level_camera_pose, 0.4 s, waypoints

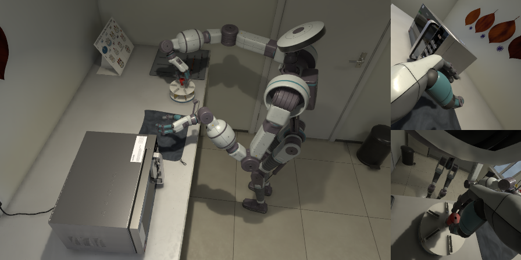R -68 1295 1678, 0 100 1, 80 0 -61, 32, tips 21 28 153, 34 80 154, 9 81 154. L -169 1247 1211, -90 26 36, 37 0 93, 56, tips 21 -20 153, 34 -96 154, 9 -96 154. Base. Camera 1439, 1 73 68, 100 -2 0
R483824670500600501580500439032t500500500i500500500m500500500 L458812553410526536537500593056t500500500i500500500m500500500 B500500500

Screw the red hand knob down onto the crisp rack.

R483824670500600500510500401015t502513498i499493499m500495499 Lt500499500
